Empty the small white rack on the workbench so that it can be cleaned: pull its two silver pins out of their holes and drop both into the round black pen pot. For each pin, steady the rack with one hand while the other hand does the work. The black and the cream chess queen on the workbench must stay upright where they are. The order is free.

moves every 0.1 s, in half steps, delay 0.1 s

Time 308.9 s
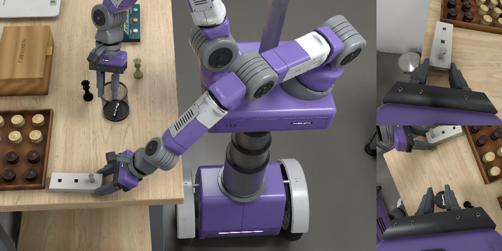C553 R451778477494590458401500515028e502667503 L447808427426567501501500600049e546730458

R484514403499496502500
R483518404499496502500
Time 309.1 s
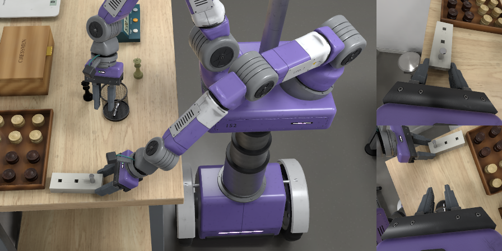C553 R449778467495590458401501514028e499668501 L447808427426567501501500600049e546730458

R485522405498496499500
R484526407498496499500
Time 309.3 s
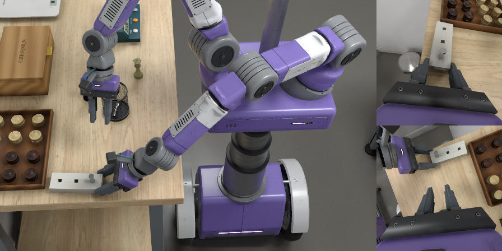C553 R447780457495590458401500512028e495669498 L447808427426567501501500600049e546730458

R485532410499494502500
R487536413
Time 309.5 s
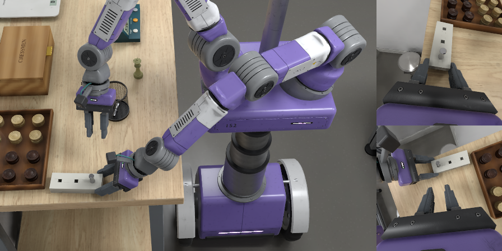C553 R446783447496590457401501511028e489672494 L447808427426567501501500600049e546730458

R490534430499496502500
R492530449
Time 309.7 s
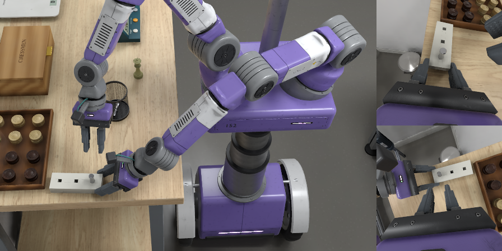C553 R444787437496590457400500509028e484675490 L447808427426567501501500600049e546730458

R494520472500498500500
R497510487
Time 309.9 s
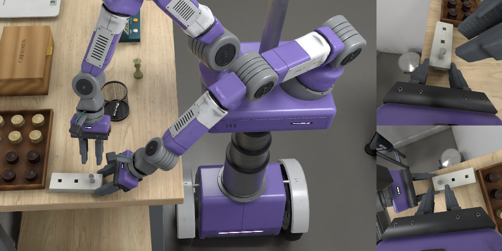C553 R444790431497590457400500507028e480678486 L447808427426567501501500600049e546730458

hold
hold
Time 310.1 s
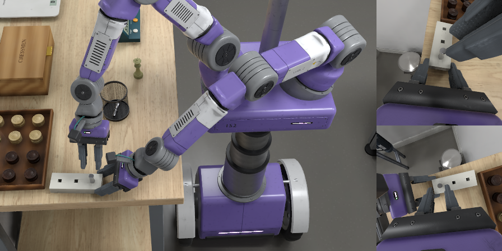C553 R443792430497590457400500507028e479679485 L447808427426567501501500600049e546730458

hold
R498516490
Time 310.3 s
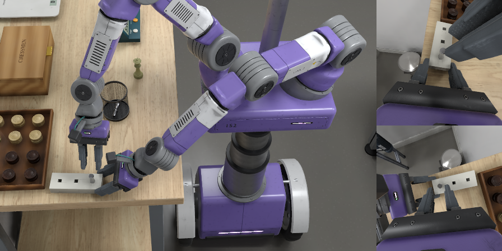C553 R443792430497590457400500507028e479679484 L447808427426567501501500600049e546730458

R497534483
R497544483e466528487
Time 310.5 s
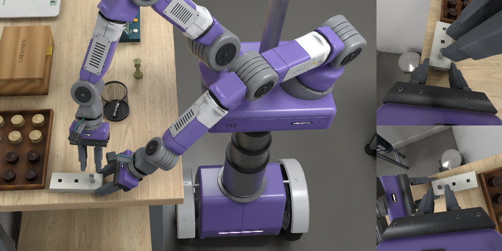C553 R443794428497590457400500507028e478679484 L447808427426567501501500600049e546730458

R497540487
R499530493
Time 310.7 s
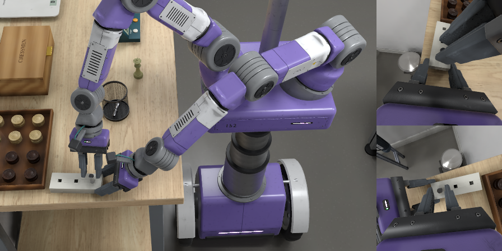C553 R443798427497590457400500507028e475683482 L447808427426567501501500600049e546730458

R500518496
R501508498
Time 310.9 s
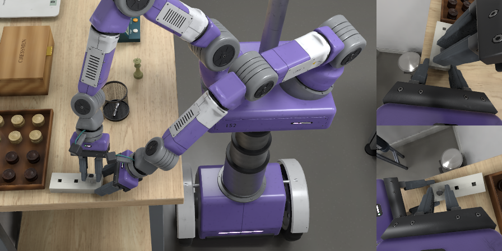C553 R443801426497590457400500507028e472685481 L447808427426567501501500600049e546730458

R500502500
hold
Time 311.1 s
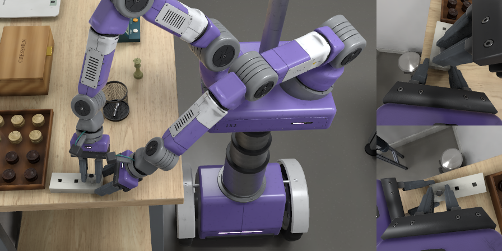C553 R443802426497590457400500507028e472686481 L447808427426567501501500600049e546730458

R500500500500500500472
hold
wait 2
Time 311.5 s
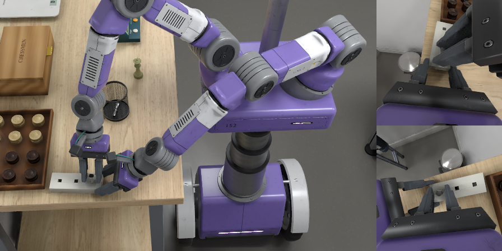C553 R443802426497590457400500507028e471686481 L447808427426567501501500600049e546730458

hold
hold
